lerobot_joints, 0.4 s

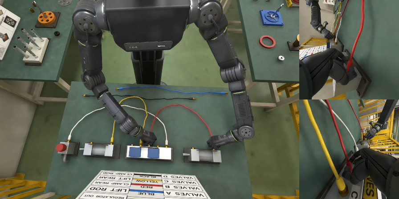R joints 14 18 -42 86 44 -40 -76, 481 -17 44, 56 2 -83, -4 100 0, 1, tips 19 31 89, 17 51 92, 5 38 53, -8 36 47, -19 35 43. L joints 25 38 -25 49 101 -66 -149, 523 338 44, 57 -15 -81, 25 97 0, 0, tips 21 -31 88, 15 -50 92, 5 -37 53, -8 -37 47, -18 -35 43. Torso joints 891. Base. Camera 546 -10 950, -34 1 -94, 5 100 -1
{"right_j1.pos": 14.5, "right_j2.pos": 18.1, "right_j3.pos": -42.3, "right_j4.pos": 85.6, "right_j5.pos": 43.9, "right_j6.pos": -39.6, "right_j7.pos": -76.3, "right_grip.pos": 1, "right_thumb_x.pos": 19.1, "right_thumb_y.pos": 30.8, "right_thumb_z.pos": 89.0, "right_index_x.pos": 16.6, "right_index_y.pos": 50.7, "right_index_z.pos": 92.3, "right_middle_x.pos": 5.5, "right_middle_y.pos": 37.8, "right_middle_z.pos": 52.8, "right_ring_x.pos": -8.2, "right_ring_y.pos": 36.5, "right_ring_z.pos": 47.1, "right_little_x.pos": -18.6, "right_little_y.pos": 34.9, "right_little_z.pos": 42.5, "left_j1.pos": 25.3, "left_j2.pos": 37.7, "left_j3.pos": -24.9, "left_j4.pos": 48.6, "left_j5.pos": 100.8, "left_j6.pos": -66.2, "left_j7.pos": -148.6, "left_grip.pos": 1, "left_thumb_x.pos": 20.9, "left_thumb_y.pos": -30.8, "left_thumb_z.pos": 88.2, "left_index_x.pos": 15.0, "left_index_y.pos": -50.2, "left_index_z.pos": 92.2, "left_middle_x.pos": 5.5, "left_middle_y.pos": -37.5, "left_middle_z.pos": 52.6, "left_ring_x.pos": -8.3, "left_ring_y.pos": -36.5, "left_ring_z.pos": 47.0, "left_little_x.pos": -18.4, "left_little_y.pos": -35.5, "left_little_z.pos": 42.9, "t1.pos": 891.1, "forward.pos": 0.0, "left.pos": 0.0, "turn_left.pos": 0.0}

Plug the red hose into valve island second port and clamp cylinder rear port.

{"right_j1.pos": 13.4, "right_j2.pos": 18.5, "right_j3.pos": -42.2, "right_j4.pos": 87.5, "right_j5.pos": 42.5, "right_j6.pos": -40.1, "right_j7.pos": -75.2, "right_grip.pos": 7, "right_thumb_x.pos": 18.8, "right_thumb_y.pos": 27.1, "right_thumb_z.pos": 89.0, "right_index_x.pos": 15.4, "right_index_y.pos": 53.9, "right_index_z.pos": 91.9, "right_middle_x.pos": 5.5, "right_middle_y.pos": 37.8, "right_middle_z.pos": 52.5, "right_ring_x.pos": -8.3, "right_ring_y.pos": 36.6, "right_ring_z.pos": 47.0, "right_little_x.pos": -17.9, "right_little_y.pos": 34.4, "right_little_z.pos": 43.1, "left_j1.pos": 24.2, "left_j2.pos": 38.5, "left_j3.pos": -24.5, "left_j4.pos": 50.6, "left_j5.pos": 101.1, "left_j6.pos": -66.2, "left_j7.pos": -147.8, "left_grip.pos": 7, "left_thumb_x.pos": 21.0, "left_thumb_y.pos": -27.0, "left_thumb_z.pos": 88.3, "left_index_x.pos": 14.8, "left_index_y.pos": -53.4, "left_index_z.pos": 92.6, "left_middle_x.pos": 5.5, "left_middle_y.pos": -37.5, "left_middle_z.pos": 52.5, "left_ring_x.pos": -9.1, "left_ring_y.pos": -36.4, "left_ring_z.pos": 47.5, "left_little_x.pos": -18.1, "left_little_y.pos": -35.0, "left_little_z.pos": 43.0, "t1.pos": 891.2, "forward.pos": 0.6, "left.pos": -0.1, "turn_left.pos": -0.1}
